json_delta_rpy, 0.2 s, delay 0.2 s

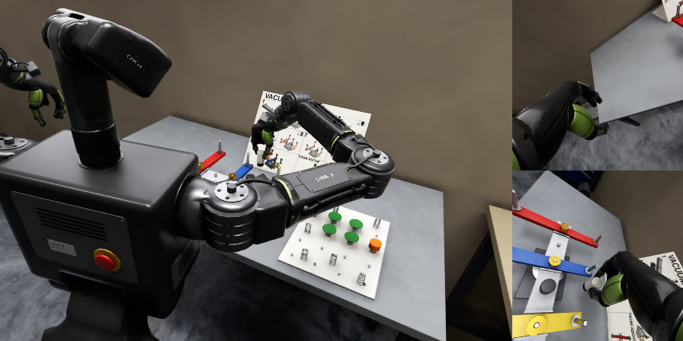R 520 -163 166, 0 -1 -100, 54 84 0, 10, tips 15 30 124, 15 65 125, 7 45 62, -10 42 56, -22 42 51. L 328 421 265, 0 0 -100, -100 0 0, 42, tips 15 -19 124, 23 -76 125, 6 -76 125, -10 -40 66, -21 -39 59. Base. Camera -358 -343 660, 83 18 -53, 25 -97 6

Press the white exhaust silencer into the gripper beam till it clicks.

{"right": {"position": {"x": -17.8, "y": 40.7, "z": 2.4}, "rotation": {"roll": -0.1, "pitch": 0.0, "yaw": 4.8}, "grip": 0.00}, "left": {"position": {"x": 0.1, "y": 0.3, "z": -0.1}}}
